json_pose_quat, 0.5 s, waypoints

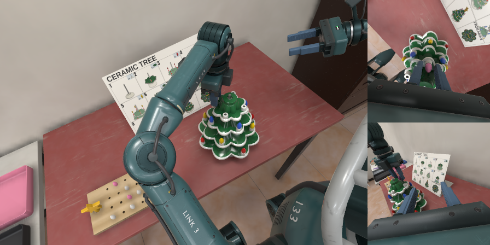R 484 -246 1112, 59 76 -26, 79 -61 0, 56. L 480 26 1042, 0 0 -100, 67 -74 1, 28. Base. Camera 128 231 1518, 56 -13 -82, -43 -89 -15
{"right": {"position": [0.484, -0.246, 1.112], "rotation": [0.268, -0.711, -0.350, -0.548], "gripper": 0.056}, "left": {"position": [0.480, 0.026, 1.042], "rotation": [0.003, 0.932, 0.361, 0.001], "gripper": 0.028}, "base": [0.000, 0.000, 0.000]}

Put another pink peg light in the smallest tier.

{"right": {"position": [0.484, -0.246, 1.111]}, "left": {"position": [0.479, 0.029, 1.088]}}
